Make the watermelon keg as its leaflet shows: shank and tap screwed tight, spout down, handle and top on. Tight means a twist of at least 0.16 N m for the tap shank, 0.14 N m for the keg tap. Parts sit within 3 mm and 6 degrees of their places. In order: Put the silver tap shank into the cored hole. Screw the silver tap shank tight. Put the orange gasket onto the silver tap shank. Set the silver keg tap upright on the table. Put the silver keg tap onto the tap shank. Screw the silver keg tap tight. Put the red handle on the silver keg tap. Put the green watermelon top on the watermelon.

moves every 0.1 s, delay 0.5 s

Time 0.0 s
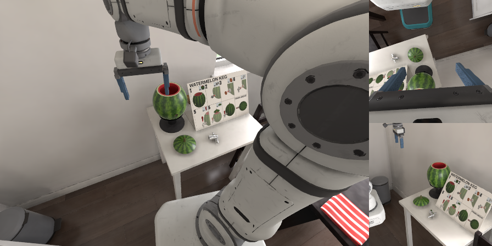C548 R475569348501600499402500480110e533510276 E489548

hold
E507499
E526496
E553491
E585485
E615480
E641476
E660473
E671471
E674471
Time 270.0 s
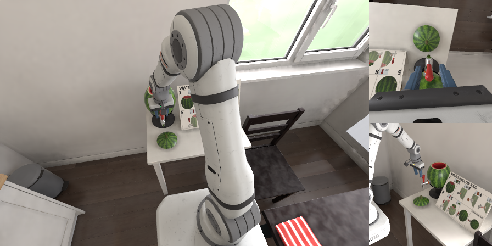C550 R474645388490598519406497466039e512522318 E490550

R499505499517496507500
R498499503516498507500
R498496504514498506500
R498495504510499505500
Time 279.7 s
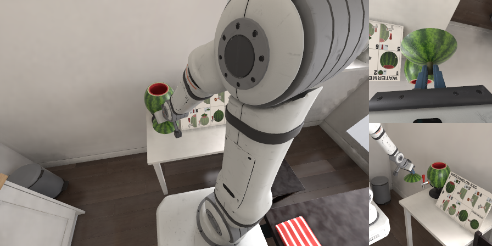C550 R479625377470578556412500453012e527511289 E490550

R489492538501503500500
R489496540
R490498540500502500500
R490499540500502500500
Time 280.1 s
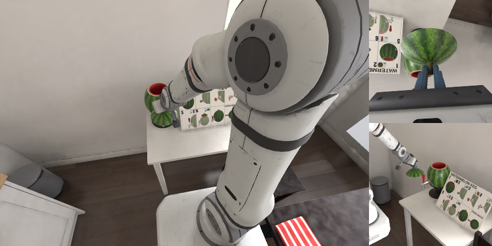C550 R478618383470578556412500453012e527511290 E490550

R490499541
R490498542501502501500
R491499542
R491500542501502500500
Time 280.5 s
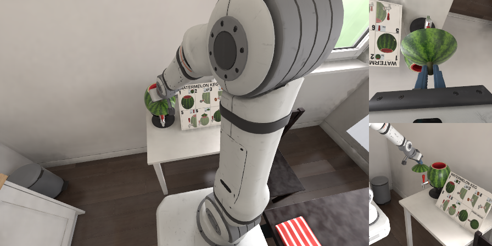C550 R474616396472577557410500456012e524513297 E490550

R491502541
R491503540500501500500
R492504536500501500500
R493503531
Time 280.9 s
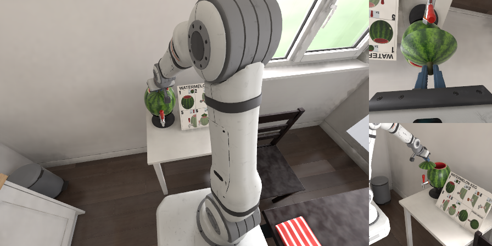C550 R469616413474578557409500458012e518517310 E490550

R495501523501501500500
R498500514
R500499506
hold
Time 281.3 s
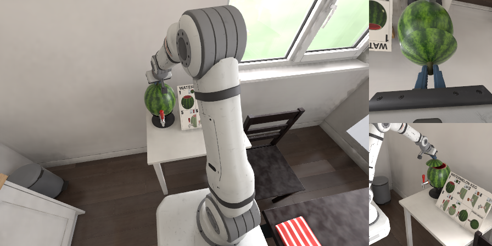C550 R466617430475578558408500460012e514524322 E490550

hold
hold
hold
hold
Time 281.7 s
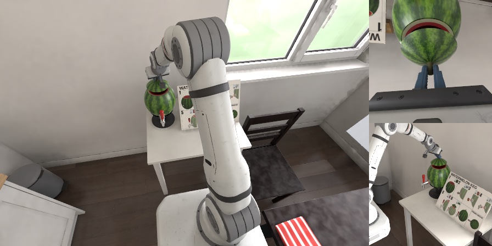C550 R463618440476578558408501461012e511529330 E490550

R500500500
R500502500
R500504500
R500504499
R500504499
R499504499
R500505499
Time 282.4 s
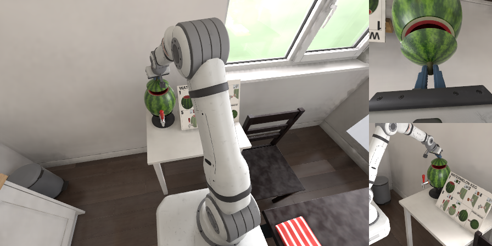C550 R463619440476577558408501461012e511530330 E490550

R500504499
R501503499
R500502499
R500502499
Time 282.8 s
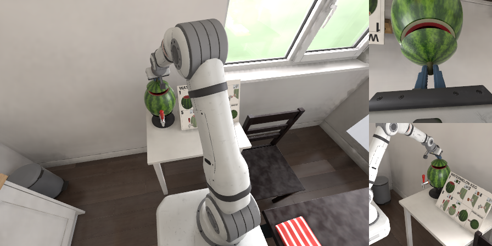C550 R463621440476577558408501461012e510531331 E490550

R500502499
hold
R501501500
R500501500
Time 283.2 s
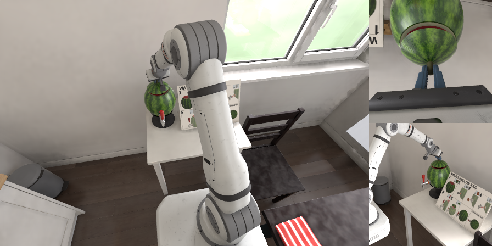C550 R463623440476577559408501461012e510531332 E490550

R500502499
R500502499
R501502499
R501501499
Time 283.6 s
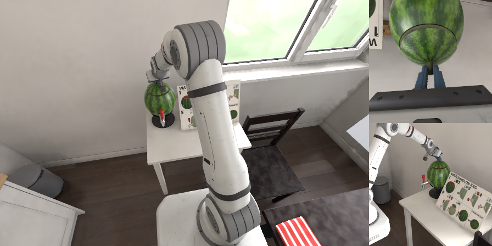C550 R463624440476577559408500461012e510531332 E490550

R501501499
R500501499
R500502499
R500503500
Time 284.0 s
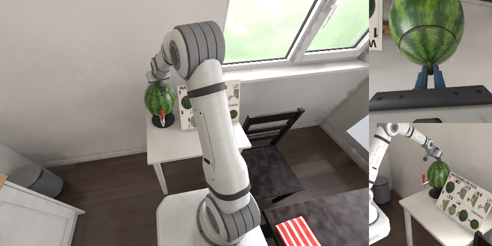C550 R463625440476577558408501461012e510532333 E490550

R500499500
hold
hold
hold
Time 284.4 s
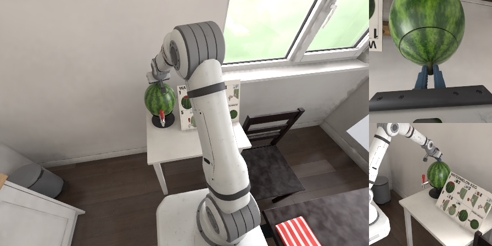C550 R463626440475577559408500461012e510532333 E490550

hold
hold
R500499500500500500524
R500500501
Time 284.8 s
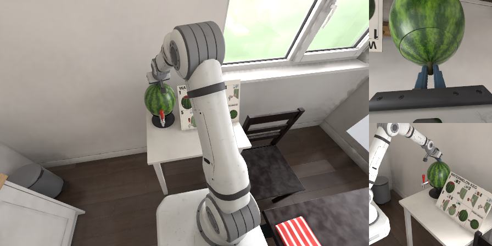C550 R463626440476577559408501461012e510532333 E490550

hold
hold
hold
hold
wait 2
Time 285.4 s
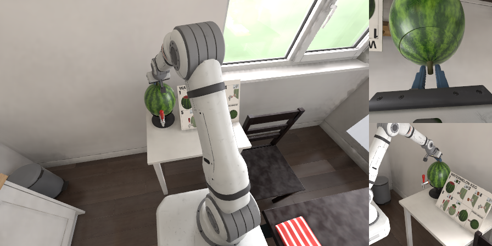C550 R463626440476577558408501461029e510532333 E490550

R502494495
R504486491
R506476485
R508470482
R508468480
R508467480
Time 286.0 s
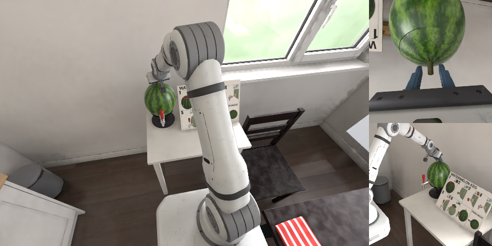C550 R463626440476577558408501461036e510532332 E490550

R507467480
R507466481
R507469483
R507473486
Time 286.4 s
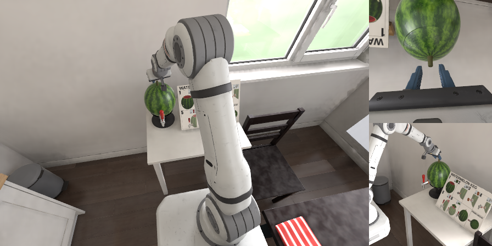C550 R466616434476577559408501461036e514525324 E490550

R505480489
R504486492
R502493496
hold
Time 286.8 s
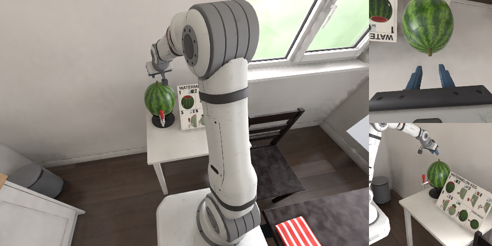C550 R469603426476577559408501461036e518519313 E490550

hold
hold
hold
hold
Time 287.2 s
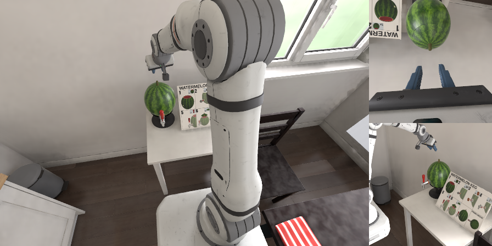C550 R471595422476577559408501461036e520516308 E490550

hold
hold
hold
hold
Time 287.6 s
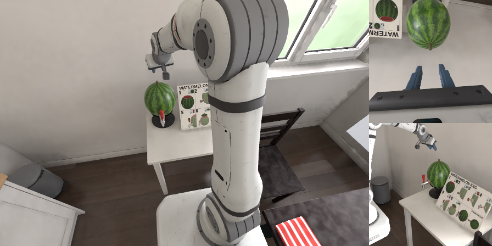C550 R471595422476577559408501461036e520516308 E490550

hold
hold
hold
hold
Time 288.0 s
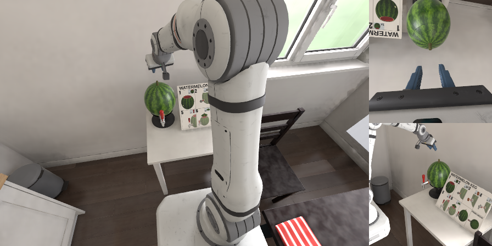C550 R471595422476577559408501461036e520516308 E490550

hold
hold
hold
hold
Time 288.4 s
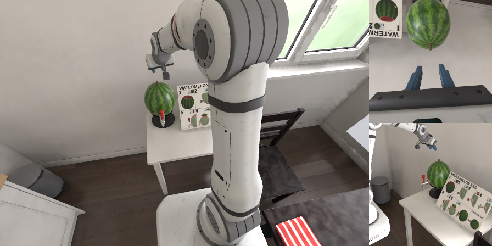C550 R471595422476577559408501461036e520516308 E490550

done
